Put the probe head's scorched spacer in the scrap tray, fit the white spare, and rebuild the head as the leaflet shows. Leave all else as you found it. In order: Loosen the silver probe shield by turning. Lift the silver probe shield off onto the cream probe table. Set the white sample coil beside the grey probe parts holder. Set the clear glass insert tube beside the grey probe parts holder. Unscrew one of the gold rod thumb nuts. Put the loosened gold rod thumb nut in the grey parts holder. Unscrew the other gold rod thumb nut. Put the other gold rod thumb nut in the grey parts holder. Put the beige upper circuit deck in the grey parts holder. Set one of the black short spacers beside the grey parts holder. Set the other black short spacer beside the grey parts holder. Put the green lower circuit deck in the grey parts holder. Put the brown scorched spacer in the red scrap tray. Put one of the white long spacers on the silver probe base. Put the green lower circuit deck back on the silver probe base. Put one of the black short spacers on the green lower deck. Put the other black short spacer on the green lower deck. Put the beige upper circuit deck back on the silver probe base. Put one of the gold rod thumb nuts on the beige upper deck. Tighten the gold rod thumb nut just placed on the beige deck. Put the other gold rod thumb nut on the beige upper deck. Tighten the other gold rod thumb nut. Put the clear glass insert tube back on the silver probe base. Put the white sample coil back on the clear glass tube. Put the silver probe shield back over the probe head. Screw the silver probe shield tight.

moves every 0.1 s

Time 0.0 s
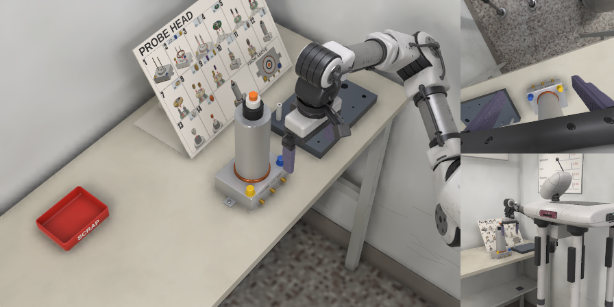C549 R536762476500600500428500430110e596746529

hold
R500498500
R500493500e500493500
R500486500e500485500
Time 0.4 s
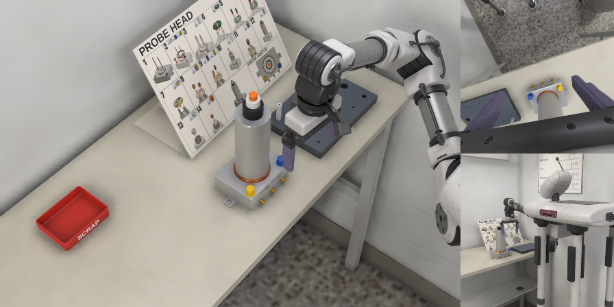C549 R535761476500600500428500430110e595745529

R500479500e500479500
R500475500e500477499
R500476500e499478499
R500478500e499479500
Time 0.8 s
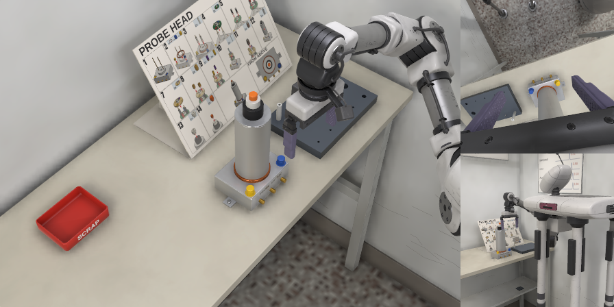C549 R536750476500600500428500430110e595736528

R500479500e500479500
R500479500e500479500
R500480500e500479500
R500479500e500478500
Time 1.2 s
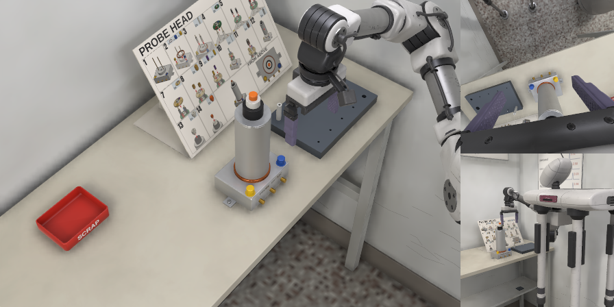C549 R536742476500600500428500430110e595727528

R500479500e500479500
R500479500e500479500
R500479500e500479500
R500481500e501480500
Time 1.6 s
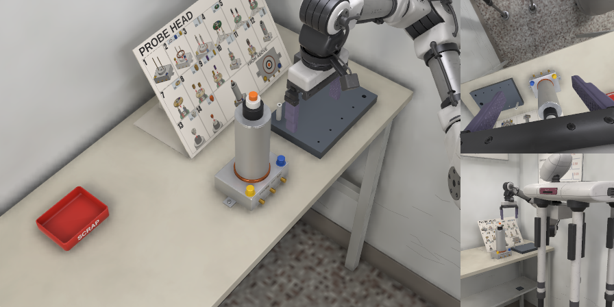C549 R536732476500600500428500430110e595718528

R500487500e501484501
R500494500e500491501
hold
hold
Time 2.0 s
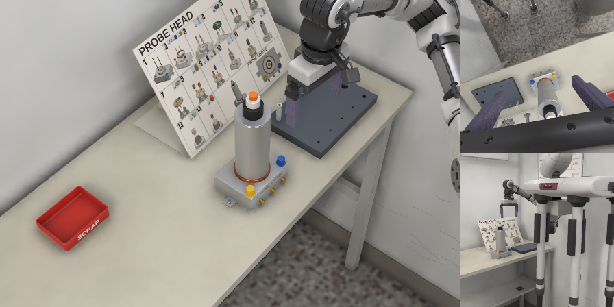C549 R536730476500600500428500430110e596713529

hold
hold
hold
B504504500
B512512500
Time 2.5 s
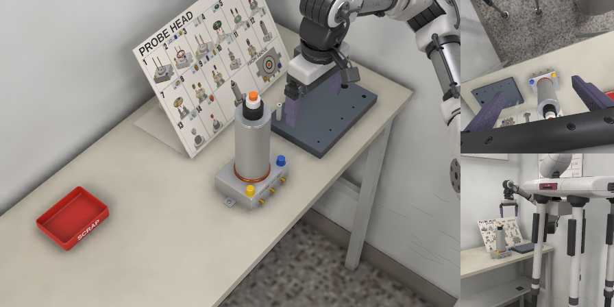C549 R535729476500600500428500430110e595713529

B522522500
B530529500
B534533500
B534534500
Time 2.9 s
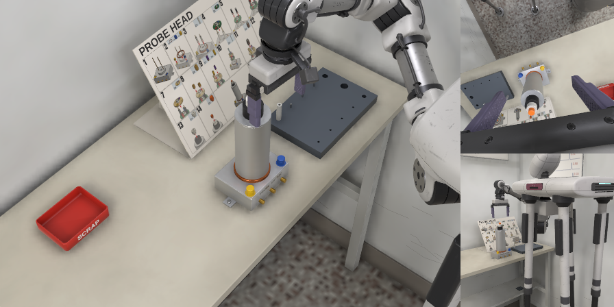C549 R516730477500600500428500430110e579713529

B531531500
B524524500
B515514500
hold
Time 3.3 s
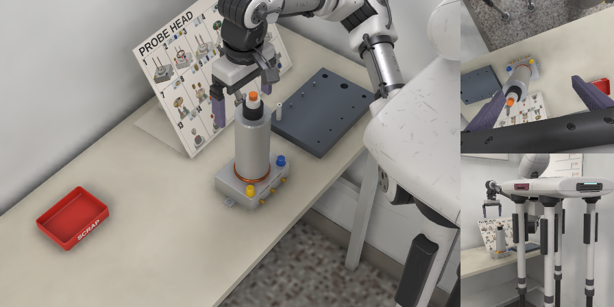C549 R503730477500600500428500430110e564713529

hold
hold
hold
hold
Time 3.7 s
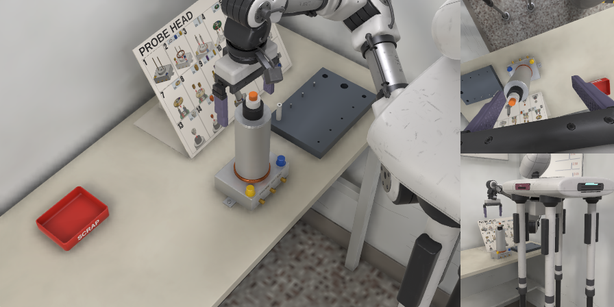C549 R504730477500600500428500430110e564713530

hold
hold
R500500501500509500484e515483497
R500500503501520500500e529466493
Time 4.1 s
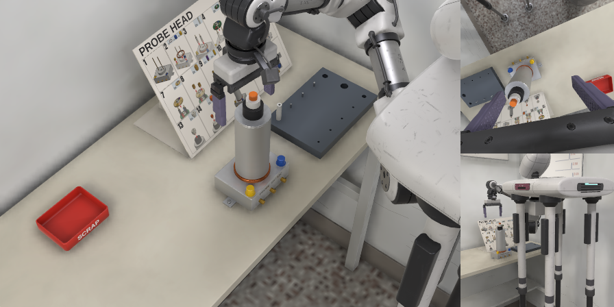C549 R504730477500600500422500437110e566711529

R502499505501534500500e532463490
R502500506500546500500e529469489
R501501508499552500500e528473488
R501500510500552501500e521482492
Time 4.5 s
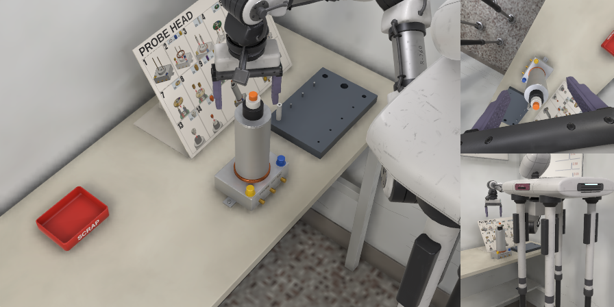C549 R505730480501600500400501500094e579697524

R502500511500552501500e514492496
R502501513500553500500e512496498
R502501515500553500500e511499499
R503500515500553500500e509504502
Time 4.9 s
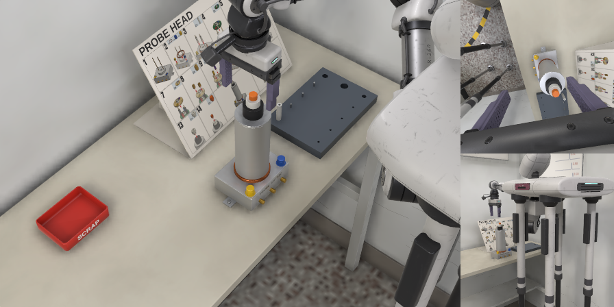C549 R506730486500600500429500570094e584694523

R503502515500553500500e511502500
R502504514500553500500e511500499
R502504514501553500500e508504502
R502504514501553500500e508503501
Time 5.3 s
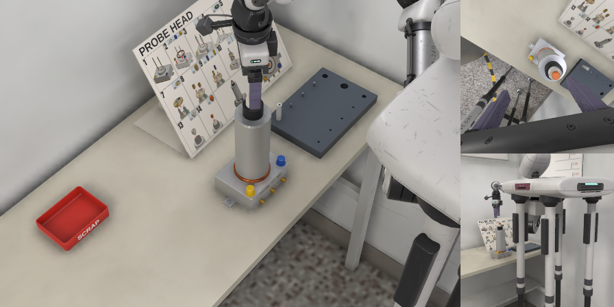C549 R507731492500600500499500600094e588695523

R502506514500553500500e509502500
R503507514500553500500e508506502
R503509513500553500500e508504501
R502510512500553500500e508503501
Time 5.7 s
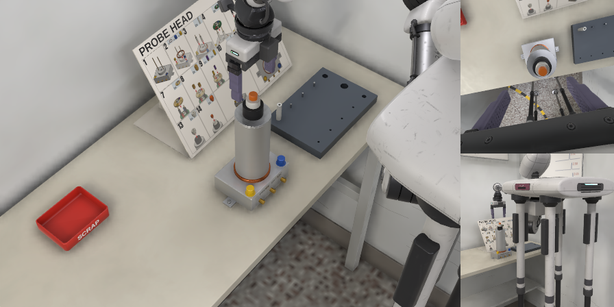C549 R508735498500600500570500571094e592697523

R502510509501553500500e507503501
R502510506501553500500e505504501
R501510504500553500500e504504501
R500509503500553500500e502503502
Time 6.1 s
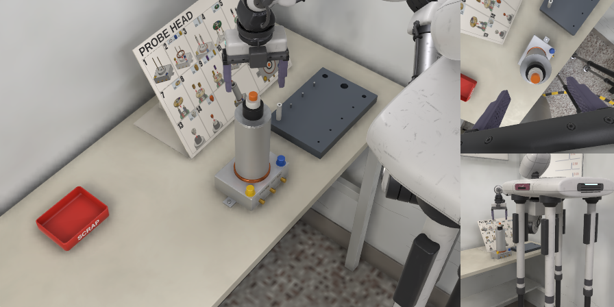C549 R509739500500600500600500500094e594698523

R500508501500553500500e501502501
R500507500500550500500e500504502
R500506500500540500500e502499499
R500504500500527500500e503493496
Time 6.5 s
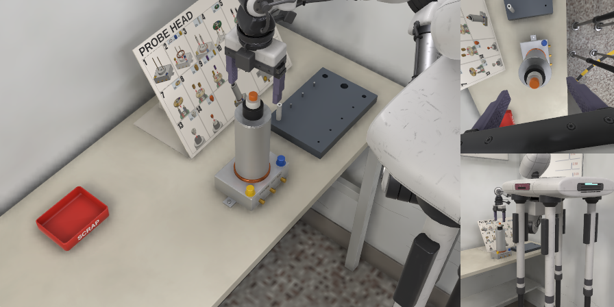C549 R509742500500600500580500439094e595699524

R500501499500514500500e502494497
hold
R500500500
hold
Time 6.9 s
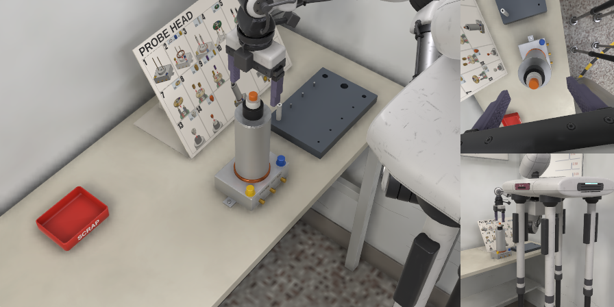C549 R509742500500600500575500433094e595697523

hold
hold
R499506502500502500500
R498513503500504500500
R499518503500506500500
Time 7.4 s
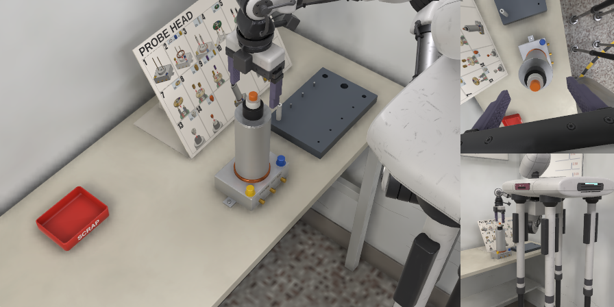C549 R509745501500600500573500431094e595698523

R500520502500509500500
R500522501500511500500
R499523500500511500500
R500525500500508500500
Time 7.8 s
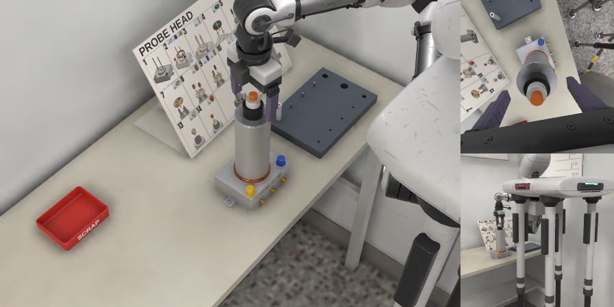C549 R508753501500600500564500423094e596699523

R500525501500505500500e500508504
R500520500500503500500e500509504
R500514500
R500508500
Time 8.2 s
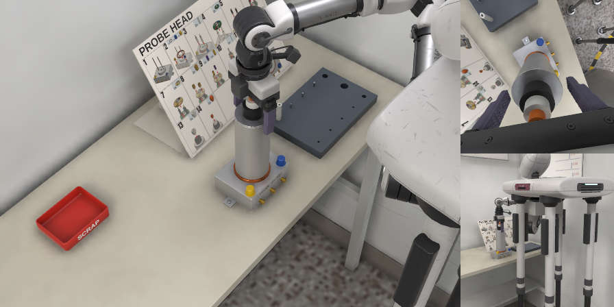C549 R508763501500600500558500418094e596702525

R500504500
hold
hold
R500500500500500500470
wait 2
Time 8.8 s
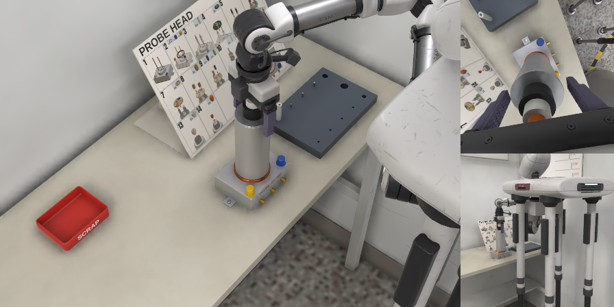C549 R508764501500600500558500418094e596702525

hold
hold
hold
hold
hold
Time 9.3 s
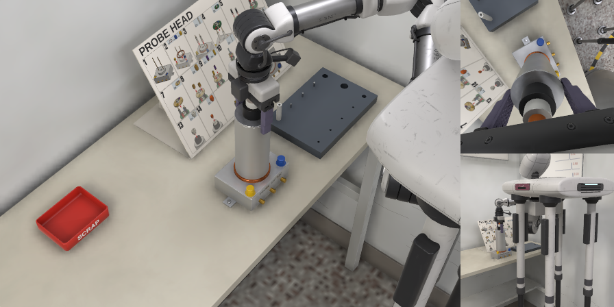C549 R508764502500600500558500418076e596702525

R500499500500490500500
R500499500500478500500
R501499500500462500500
R501499500500448500500
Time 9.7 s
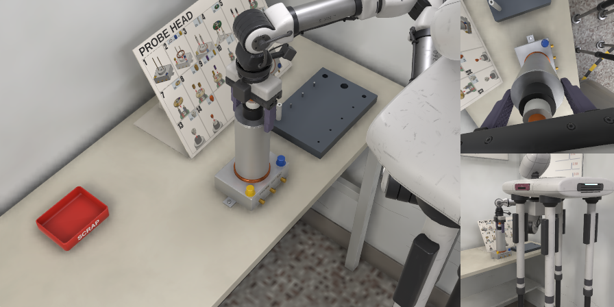C549 R508764502500600500579500439076e595706526

R501500500500442500500e496528511
R501500500500441500500
R501500500500441500500
R501500500500442500500
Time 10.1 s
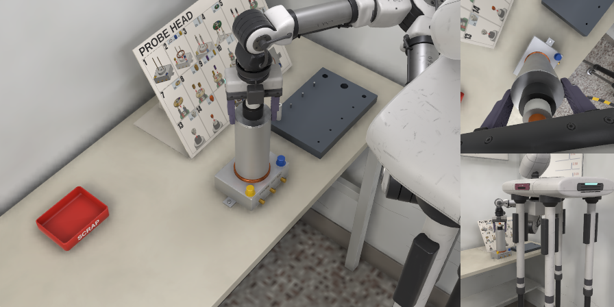C549 R508764502500600500598500521076e593716530

R501500500500442500500e498511503
R501500500500442500500e499505501
R501500500500442500500e501498499
R501500500500442499500e501499500
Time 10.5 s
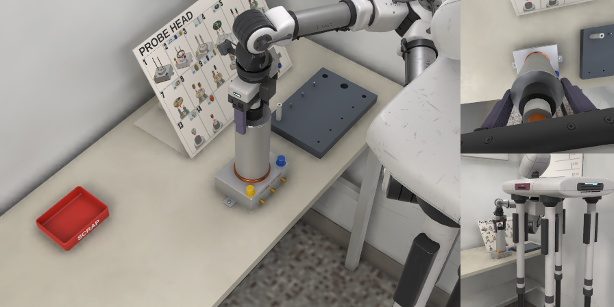C549 R508764502500600500558500582076e593719531

R502500500500442499500e500501500
R502500500500442499500e501500500
R502501500500442499500e499504501
R502501500500442499500e500499500
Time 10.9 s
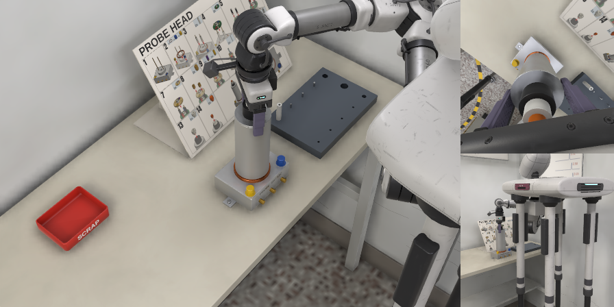C549 R508764501500600500465500594076e592720531

R502500501500441499500e501499500
R501500501500442499500e501495499
R501500501501442499500
R501500501501442500500e500497499
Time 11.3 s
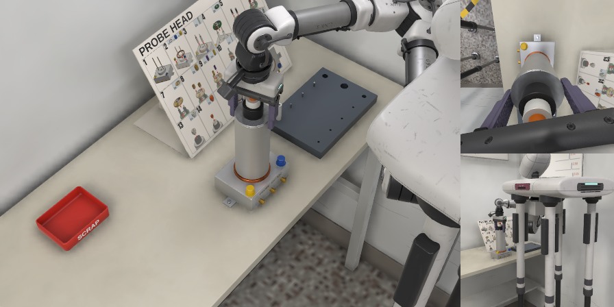C549 R508764501500600500406500535076e592720531

R501500501500442500500e501498499
R501500501500442500500e502494498
R501500501500442500500e500501500
R501500501500442500500e501500500
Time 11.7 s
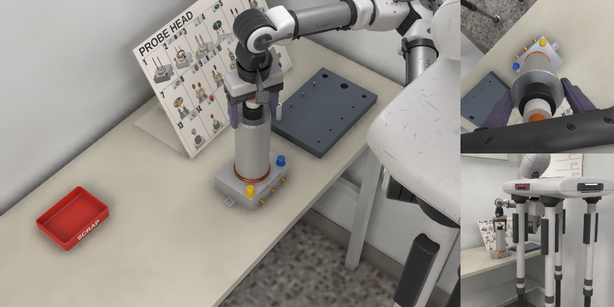C549 R508764501500600500412500452076e593719531

R501500501501442500500e500500500
R501500501500442500500
R501500501500441500500
R500500501500445500514
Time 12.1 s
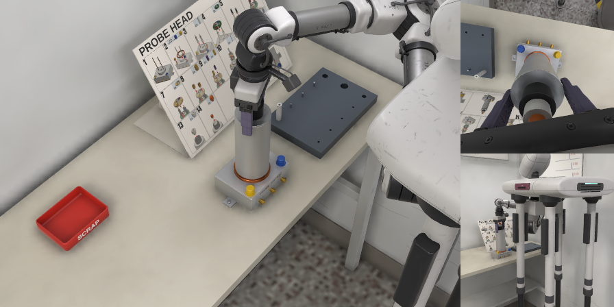C549 R508764501500600500480500402076e592724532

R500500501500466500510
R500500501500488500500
hold
hold
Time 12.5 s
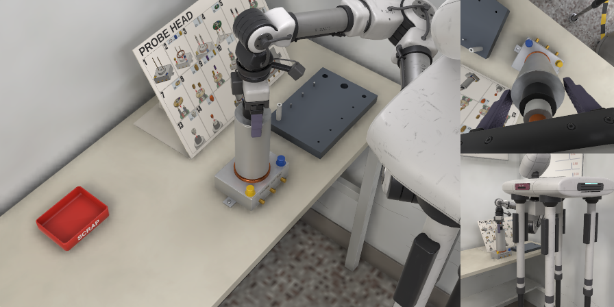C549 R508764502500600500510500401086e590727533

hold
R500500500500504500500
R500500500500524500500e504489498
R500500499500547500500
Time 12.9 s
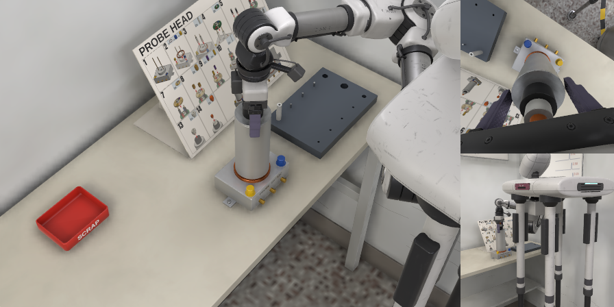C549 R508764502500600500496500400086e591725533

R500500499500558500500
R500500499500560500500
R500500500500560500500
R500500500500560500500e506474492
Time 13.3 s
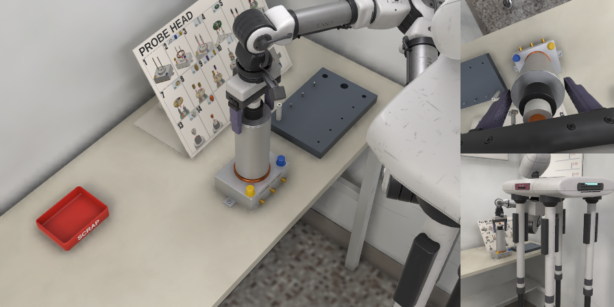C549 R508764502500600500421500439086e593716530

R500500500500560500500
R500500500500560500500e504479492
R500500501500560501500e502492496
R500500501500560501500e499502500
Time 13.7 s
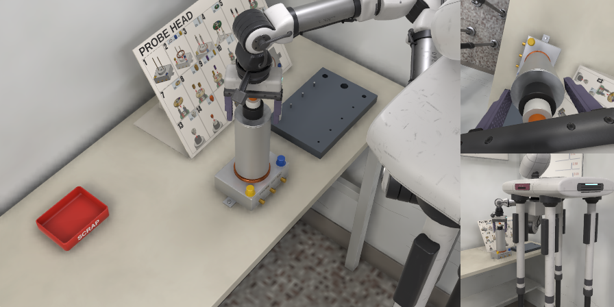C549 R508764502500600500403500523086e595707527

R500500500500560500500e500501501
R500500499500560500500e499503501
R500500499500560500500e500498499
R500501500500560500500e500502501
